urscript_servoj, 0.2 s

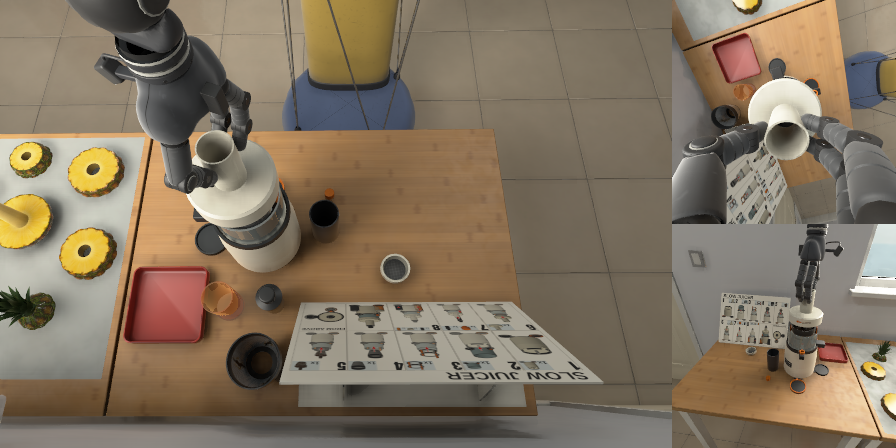R joints 137 27 -128 100 -70 37 -5, 769 -181 370, 0 0 -100, -94 33 0, 38, tips 0 -30 176, 15 31 178, -15 31 178. Torso joints 605. Base. Camera 1046 -14 855, -35 -2 -94, -1 100 -2
servoj([2.3867, 0.4788, -2.2427, 1.7499, -1.2171, 0.6514, -0.0870])
rq_move(191)
set_thumb([0.000, -0.030, 0.176])
set_index([0.015, 0.031, 0.178])
set_middle([-0.015, 0.031, 0.178])
set_torso([0.605])
set_base([0.000, 0.000, 0.0000])

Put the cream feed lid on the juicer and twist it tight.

servoj([2.3680, 0.4835, -2.2427, 1.7597, -1.2111, 0.6375, -0.0793])
rq_move(216)
set_thumb([0.000, -0.003, 0.166])
set_index([0.015, 0.009, 0.171])
set_middle([-0.015, 0.009, 0.171])
set_base([0.000, 0.000, 0.0003])
